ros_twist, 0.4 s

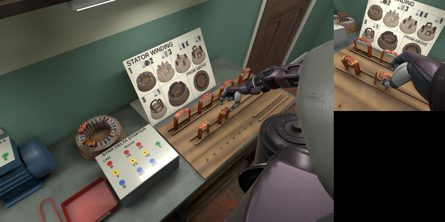R 217 -516 100, 17 39 -90, 92 -39 0, 19, tips 13 17 104, 13 61 105, 5 37 63, -8 34 56, -18 33 50. Base. Camera 159 65 674, 34 -58 -74, -88 -47 -4

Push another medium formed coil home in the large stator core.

twist: {linear: {x: 0.006, y: 0.008, z: -0.025}, angular: {x: -0.12, y: 0.05, z: -0.04}}
gripper: {position: 0.019}
thumb: {thumb_x: 0.000, thumb_y: 0.000, thumb_z: 0.000}
index: {index_x: 0.000, index_y: 0.000, index_z: 0.000}
middle: {middle_x: 0.000, middle_y: 0.000, middle_z: 0.000}
ring: {ring_x: 0.000, ring_y: 0.000, ring_z: 0.000}
little: {little_x: 0.000, little_y: 0.000, little_z: 0.000}
cmd_vel: {linear: {x: 0.000, y: 0.000}, angular: {z: 0.000}}
